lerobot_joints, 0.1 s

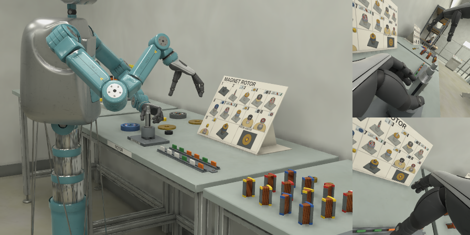R joints 45 24 -26 114 25 -106 33, 513 -198 240, 0 0 -100, 100 0 0, 96, tips 15 -12 123, 21 106 124, 4 106 125. L joints 46 43 -91 102 53 10 72, 362 -14 99, -26 -92 -28, -96 27 -1, 37, tips 15 -21 124, 21 -72 125, 4 -73 126. Torso joints 395. Base. Camera 430 -2204 551, 2 98 -20, 100 -2 1
{"right_j1.pos": 45.4, "right_j2.pos": 24.3, "right_j3.pos": -25.7, "right_j4.pos": 113.7, "right_j5.pos": 24.8, "right_j6.pos": -105.6, "right_j7.pos": 33.2, "right_grip.pos": 100, "right_thumb_x.pos": 15.0, "right_thumb_y.pos": -12.0, "right_thumb_z.pos": 123.1, "right_index_x.pos": 21.2, "right_index_y.pos": 105.6, "right_index_z.pos": 124.3, "right_middle_x.pos": 4.0, "right_middle_y.pos": 106.3, "right_middle_z.pos": 125.3, "left_j1.pos": 45.5, "left_j2.pos": 42.5, "left_j3.pos": -90.6, "left_j4.pos": 102.0, "left_j5.pos": 53.3, "left_j6.pos": 10.1, "left_j7.pos": 72.4, "left_grip.pos": 38, "left_thumb_x.pos": 14.7, "left_thumb_y.pos": -20.8, "left_thumb_z.pos": 124.5, "left_index_x.pos": 20.9, "left_index_y.pos": -72.5, "left_index_z.pos": 125.4, "left_middle_x.pos": 3.6, "left_middle_y.pos": -72.7, "left_middle_z.pos": 125.5, "t1.pos": 395.0, "forward.pos": 0.0, "left.pos": 0.0, "turn_left.pos": 0.0}

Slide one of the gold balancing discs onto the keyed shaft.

{"right_j1.pos": 45.4, "right_j2.pos": 24.3, "right_j3.pos": -25.7, "right_j4.pos": 113.7, "right_j5.pos": 24.8, "right_j6.pos": -105.6, "right_j7.pos": 33.2, "right_grip.pos": 100, "right_thumb_x.pos": 15.0, "right_thumb_y.pos": -12.0, "right_thumb_z.pos": 123.1, "right_index_x.pos": 21.2, "right_index_y.pos": 105.6, "right_index_z.pos": 124.3, "right_middle_x.pos": 4.0, "right_middle_y.pos": 106.3, "right_middle_z.pos": 125.3, "left_j1.pos": 48.0, "left_j2.pos": 44.2, "left_j3.pos": -92.9, "left_j4.pos": 102.5, "left_j5.pos": 52.9, "left_j6.pos": 11.6, "left_j7.pos": 74.4, "left_grip.pos": 70, "left_thumb_x.pos": 14.7, "left_thumb_y.pos": -3.8, "left_thumb_z.pos": 124.5, "left_index_x.pos": 20.9, "left_index_y.pos": -90.5, "left_index_z.pos": 125.5, "left_middle_x.pos": 3.6, "left_middle_y.pos": -90.7, "left_middle_z.pos": 125.5, "t1.pos": 395.0, "forward.pos": 0.0, "left.pos": -0.2, "turn_left.pos": 0.0}
